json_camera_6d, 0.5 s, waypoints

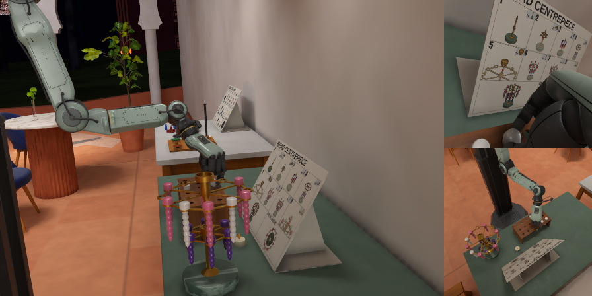R -31 108 1478, 7 97 22, 81 8 -58, 8, tips 20 38 148, 21 76 149, 8 53 78, -13 51 69. Camera 594, -5 -97 -23
{"arm": {"position": [-0.031, 0.108, 1.478], "rotation": [0.577, -0.220, 0.786, 0.814, 0.076, -0.576], "gripper": 0.008, "thumb": [0.020, 0.038, 0.148], "index": [0.021, 0.076, 0.149], "middle": [0.008, 0.053, 0.078], "ring": [-0.013, 0.051, 0.069]}}

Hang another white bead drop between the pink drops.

{"arm": {"position": [-0.033, -0.011, 1.438], "rotation": [0.578, -0.219, 0.786, 0.814, 0.075, -0.577], "gripper": 0.000, "thumb": [0.020, 0.042, 0.147], "index": [0.021, 0.073, 0.148], "middle": [0.008, 0.053, 0.078], "ring": [-0.013, 0.051, 0.069]}}
